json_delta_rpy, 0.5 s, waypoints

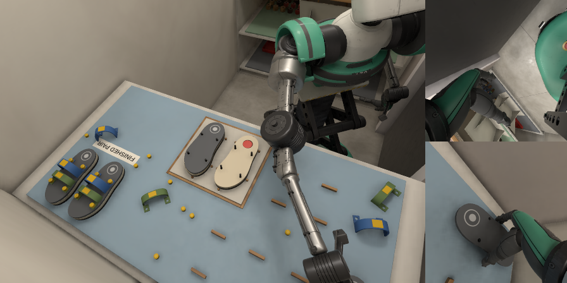R 761 -357 870, 20 -19 -96, 68 74 0, 96, tips 15 -10 124, 23 103 125, 6 104 126, -10 40 66, -21 39 59. L 12 275 603, -77 -19 -61, -26 -78 57, 96, tips 15 12 123, 21 -106 124, 4 -106 125, -13 -107 122, -28 -104 102. Base. Camera 705 -572 1596, -58 5 -81, 23 97 -10

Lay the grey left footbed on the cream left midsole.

{"right": {"position": {"x": 0.0, "y": 0.1, "z": 0.2}, "rotation": {"roll": 0.1, "pitch": -0.1, "yaw": -0.1}, "grip": 0.94, "thumb": {"thumb_x": 0.1, "thumb_y": 4.2, "thumb_z": 0.9}, "index": {"index_x": 0.5, "index_y": 0.9, "index_z": -0.1}, "middle": {"middle_x": 0.0, "middle_y": -7.4, "middle_z": 0.0}, "ring": {"ring_x": 0.0, "ring_y": -0.2, "ring_z": -0.3}, "little": {"little_x": 0.6, "little_y": 0.3, "little_z": 0.1}}, "left": {"position": {"x": 0.0, "y": 0.0, "z": 0.3}}, "base": {"forward": 0.1, "left": 0.0, "turn_left": 0.0}}
